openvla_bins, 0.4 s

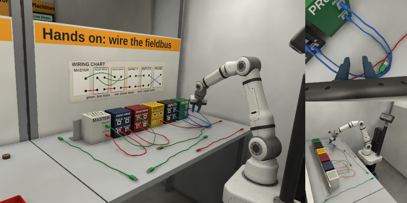R 302 63 1658, -8 76 65, 100 5 6, 28. Base. Camera 510, 6 -98 -21

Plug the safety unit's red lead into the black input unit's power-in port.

182 124 155 124 183 140 65 128 128 128
